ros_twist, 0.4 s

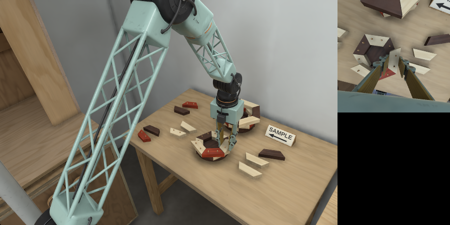R 757 12 86, 0 0 -100, 16 -99 0, 37. Base. Camera 44 -459 927, 52 62 -60, 70 -71 -13

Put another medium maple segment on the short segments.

twist: {linear: {x: 0.000, y: 0.001, z: -0.010}, angular: {x: 0.00, y: 0.00, z: 0.00}}
gripper: {position: 0.053}
cmd_vel: {linear: {x: 0.000, y: 0.000}, angular: {z: 0.000}}
